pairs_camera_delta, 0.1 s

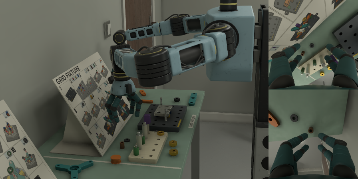R -59 -51 1995, 5 95 30, -93 -6 36, 26, tips 19 -21 131, 19 21 131, -19 21 131, -19 -21 131. L -35 90 1383, 5 95 30, 84 -20 51, 66, tips 19 41 131, 19 -41 131, -19 -41 131, -19 41 131. Base. Camera 596, -5 -95 -30

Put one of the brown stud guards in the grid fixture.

R: position x=+0 y=+0 z=+0 grip=+1 thumb thumb_x=+0 thumb_y=+0 thumb_z=+0 index index_x=+0 index_y=+0 index_z=+0 middle middle_x=+0 middle_y=+0 middle_z=+0 ring ring_x=+0 ring_y=+0 ring_z=+0 | L: position x=-13 y=+31 z=-42 rotation rx=+1.3 ry=+27.6 rz=+8.7 grip=+1 thumb thumb_x=+0 thumb_y=+1 thumb_z=+0 index index_x=+0 index_y=+0 index_z=+0 middle middle_x=+0 middle_y=-1 middle_z=+0 ring ring_x=+0 ring_y=+0 ring_z=+0 | base forward=+0 left=+0 turn_left=+0.0
